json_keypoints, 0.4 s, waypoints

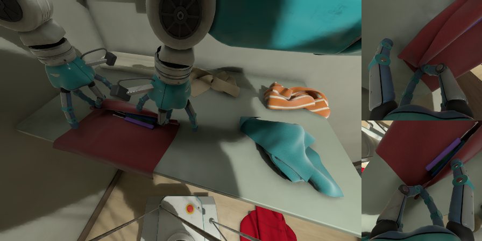R 344 36 817, 4 17 -98, 95 -30 -1, 0, tips 0 -6 121, 76 0 122, 0 3 119, -76 0 122. L 398 241 814, 0 0 -100, -27 -96 0, 0, tips 0 7 121, 75 0 122, 0 -4 119, -76 0 122. Base. Head 0 52. Camera 152 0 1055, 61 0 -79, 0 -100 0
{"right": {"points": [339.3, 15.3, 935.4, 334.6, 38.6, 817.4, 353.7, 32.6, 817.1], "thumb": [0.0, -6.0, 121.4], "index": [75.5, 0.0, 121.8], "middle": [0.0, 2.9, 118.6], "ring": [-75.5, 0.0, 122.1]}, "left": {"points": [398.1, 240.9, 933.5, 395.7, 231.4, 813.5, 401.0, 250.7, 813.5], "thumb": [0.0, 7.4, 120.6], "index": [75.2, 0.0, 121.7], "middle": [0.0, -4.0, 119.1], "ring": [-75.7, 0.0, 121.8]}, "base": [0.0, 0.0, 0.000], "head": [0.000, 0.908]}

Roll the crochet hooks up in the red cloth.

{"right": {"points": [336.3, 15.3, 934.6, 332.4, 38.5, 816.5, 351.6, 32.7, 816.4], "thumb": [0.0, 17.4, 102.1], "index": [75.6, 0.0, 121.9], "middle": [0.0, -24.8, 92.3], "ring": [-75.3, 0.0, 121.9]}, "left": {"points": [396.8, 240.9, 932.6, 394.5, 231.4, 812.6, 399.8, 250.7, 812.7], "thumb": [0.0, -13.8, 103.3], "index": [74.8, 0.0, 121.8], "middle": [0.0, 24.4, 91.4], "ring": [-75.6, 0.0, 121.9]}, "head": [-0.002, 0.908]}
